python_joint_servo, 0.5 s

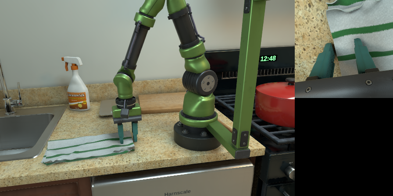R joints -17 16 -26 143 12 27 53, 246 -33 14, 0 0 -100, 100 9 0, 38. Camera 271 681 394, -13 -94 -31, -99 15 -4
arm.servo_j([-0.297, 0.284, -0.452, 2.500, 0.204, 0.463, 0.928])
arm.gripper.move(0.038)

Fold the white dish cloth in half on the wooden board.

arm.servo_j([-0.300, 0.292, -0.453, 2.495, 0.201, 0.469, 0.932])
arm.gripper.move(0.028)
